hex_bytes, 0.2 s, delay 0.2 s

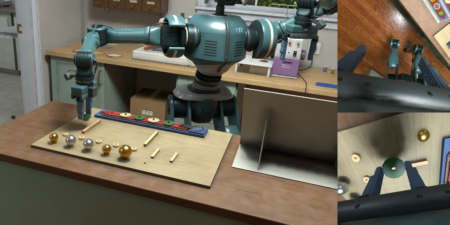R -288 511 1283, -1 100 -1, 32 1 95, 46. L 512 260 1380, 0 100 0, -97 0 -23, 110. Base. Camera 581, 2 35 94, 100 -6 0

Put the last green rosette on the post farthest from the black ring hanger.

764A2B818800800800AD1800800800800800800000800800800
